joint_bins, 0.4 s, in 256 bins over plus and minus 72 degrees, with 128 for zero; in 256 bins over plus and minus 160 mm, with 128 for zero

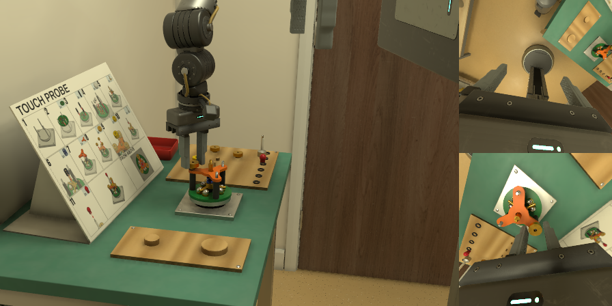R joints 87 41 -125 102 -54 -9 -150, 464 -325 97, 0 0 -100, 88 48 0, 31. L joints 128 22 -96 132 -71 31 -156, 365 127 452, 0 0 -100, 0 -100 0, 110. Torso joints 929. Camera 638 967 592, -18 -92 -34, -98 18 3

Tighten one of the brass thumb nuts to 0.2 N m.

128 128 128 128 128 128 127 40 128 128 128 128 128 128 128 255 128
